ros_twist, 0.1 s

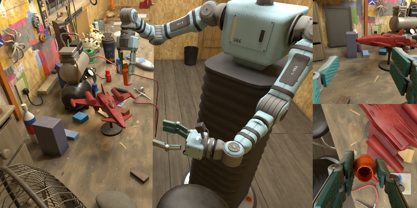R 417 -374 245, 32 24 -92, 43 -90 -8, 33. L 550 -28 172, 37 -93 -1, -93 -37 1, 80. Camera 976 361 687, -59 -58 -56, -70 71 1

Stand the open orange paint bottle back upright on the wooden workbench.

right_twist: {linear: {x: -0.082, y: -0.195, z: -0.073}, angular: {x: -0.13, y: 0.29, z: -0.55}}
right_gripper: {position: 0.024}
left_twist: {linear: {x: 0.000, y: 0.000, z: 0.000}, angular: {x: 0.00, y: 0.00, z: 0.00}}
left_gripper: {position: 0.080}
